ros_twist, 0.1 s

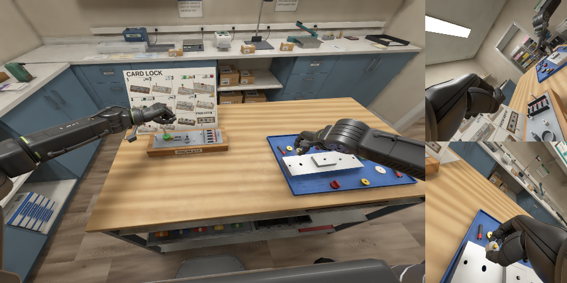R 453 -366 108, 0 0 -100, 98 -20 0, 15, tips 13 25 105, 20 52 106, 5 54 105, -9 35 47, -18 35 43. L 596 106 171, 29 -62 -73, -24 69 -68, 0, tips 29 -54 85, 17 -35 54, 4 -34 54, -8 -32 49, -19 -32 46. Base. Head -5 48. Camera 132 -8 549, 66 -6 -74, -9 -100 0

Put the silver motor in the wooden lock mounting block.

right_twist: {linear: {x: 0.067, y: 0.131, z: 0.004}, angular: {x: 0.00, y: -0.03, z: 0.68}}
right_gripper: {position: 0.000}
right_thumb: {thumb_x: 0.000, thumb_y: 0.000, thumb_z: 0.000}
right_index: {index_x: 0.000, index_y: 0.000, index_z: 0.000}
right_middle: {middle_x: 0.000, middle_y: 0.000, middle_z: 0.000}
right_ring: {ring_x: 0.000, ring_y: 0.000, ring_z: 0.000}
right_little: {little_x: 0.000, little_y: 0.000, little_z: 0.000}
left_twist: {linear: {x: 0.000, y: 0.000, z: 0.000}, angular: {x: 0.00, y: 0.00, z: 0.00}}
left_gripper: {position: 0.000}
left_thumb: {thumb_x: 0.000, thumb_y: 0.000, thumb_z: 0.000}
left_index: {index_x: 0.000, index_y: 0.000, index_z: 0.000}
left_middle: {middle_x: 0.000, middle_y: 0.000, middle_z: 0.000}
left_ring: {ring_x: 0.000, ring_y: 0.000, ring_z: 0.000}
left_little: {little_x: 0.000, little_y: 0.000, little_z: 0.000}
cmd_vel: {linear: {x: 0.000, y: 0.000}, angular: {z: 0.00}}
head: {pan: 0.00, tilt: 0.00}
